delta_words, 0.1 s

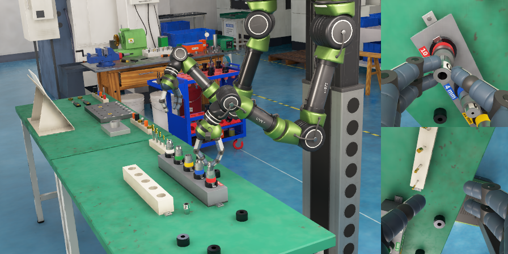R -122 577 2204, 0 100 0, 67 0 74, 42, tips 0 -30 145, 12 29 147, -12 29 147. L 28 635 1653, -2 100 -3, -99 -1 15, 10, tips 0 15 145, 12 -12 146, -12 -13 147. Base. Camera 781, -2 29 96, 100 6 0

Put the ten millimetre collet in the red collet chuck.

R right 0 open 1t500500500i500501500m500500500 L right 0 close 10t500493498i500504498m500507498 B500500500
